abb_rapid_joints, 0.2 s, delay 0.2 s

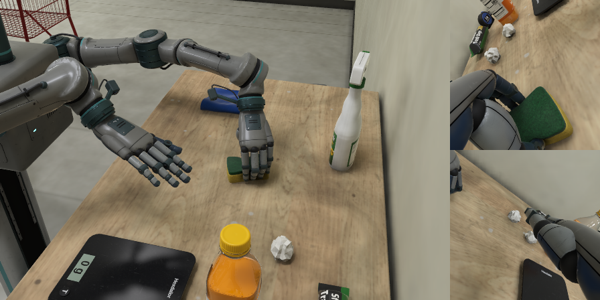R joints 148 67 57 125 48 94 -139, 510 -231 999, 15 -5 -99, 96 -24 16, 27, tips 55 104 74, 27 141 91, 4 150 97, -17 141 93, -39 120 81. L joints 100 9 86 42 -36 -78 -20, 674 -38 902, 0 1 -100, -33 94 1, 44, tips 16 -19 121, 21 -78 123, 4 -77 123, -13 -77 120, -28 -77 107. Torso joints 662. Camera 805 -831 1529, -18 79 -58, 97 23 0
T_ROB_R: MoveAbsJ [147.6,66.8,57.3,124.9,47.7,94.3,-139.1], vmax, fine, tool0;
T_ROB_R: g_MoveTo 26.8;
T_ROB_R: Set_thumb [55.4,103.8,74.1];
T_ROB_R: Set_index [26.8,141.1,91.3];
T_ROB_R: Set_middle [4.3,150.0,96.9];
T_ROB_R: Set_ring [-17.4,141.2,93.1];
T_ROB_R: Set_little [-39.4,119.7,81.3];
T_ROB_L: MoveAbsJ [99.6,8.7,85.7,41.7,-36.3,-78.4,-19.5], vmax, fine, tool0;
T_ROB_L: g_MoveTo 43.5;
T_ROB_L: Set_thumb [15.9,-18.7,121.3];
T_ROB_L: Set_index [21.1,-77.7,123.1];
T_ROB_L: Set_middle [4.3,-76.7,122.6];
T_ROB_L: Set_ring [-12.9,-76.7,119.7];
T_ROB_L: Set_little [-27.9,-76.6,107.1];
Set_torso [661.7];

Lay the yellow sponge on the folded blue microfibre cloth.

T_ROB_R: MoveAbsJ [147.6,66.7,57.4,124.8,47.7,94.3,-139.1], vmax, fine, tool0;
T_ROB_R: g_MoveTo 26.6;
T_ROB_R: Set_thumb [55.4,103.7,74.1];
T_ROB_R: Set_index [27.4,141.2,91.4];
T_ROB_R: Set_middle [4.2,150.1,96.7];
T_ROB_R: Set_ring [-17.4,141.2,93.0];
T_ROB_R: Set_little [-39.4,119.8,81.1];
T_ROB_L: MoveAbsJ [103.8,11.0,89.0,42.4,-34.3,-85.8,-15.3], vmax, fine, tool0;
T_ROB_L: g_MoveTo 31.2;
T_ROB_L: Set_thumb [15.3,-20.5,121.8];
T_ROB_L: Set_index [21.1,-76.2,122.9];
T_ROB_L: Set_middle [4.3,-73.2,122.7];
T_ROB_L: Set_ring [-12.9,-71.4,119.6];
T_ROB_L: Set_little [-27.9,-73.0,108.1];
